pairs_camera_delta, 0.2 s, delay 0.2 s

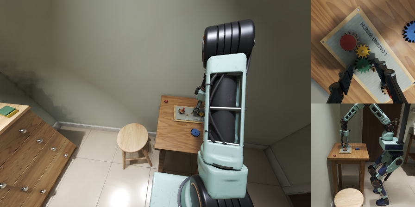R 289 38 794, 0 67 74, -52 64 -57, 56. Base. Camera 667, 0 -67 -74

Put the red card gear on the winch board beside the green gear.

position x=-14 y=-35 z=-19 rotation rx=-0.7 ry=-6.0 rz=-6.6 grip=+3 | base forward=+0 left=+0 turn_left=+0.0
